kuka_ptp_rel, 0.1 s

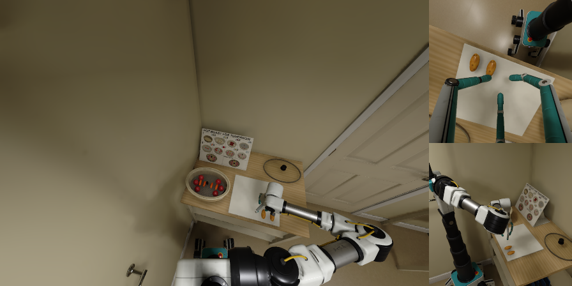R joints 65 80 -97 140 63 -74 -2, 333 -316 113, -2 1 -100, 41 91 0, 48, tips 0 -31 199, 26 15 199, -27 15 199. Torso joints 537. Base. Camera 48 -11 1195, 61 0 -79, 0 -100 -1

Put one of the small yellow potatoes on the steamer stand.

PTP_REL {A1 -1.45, A2 2.00, A3 -0.69, A4 -1.18, A5 -1.32, A6 2.69, A7 -4.15}
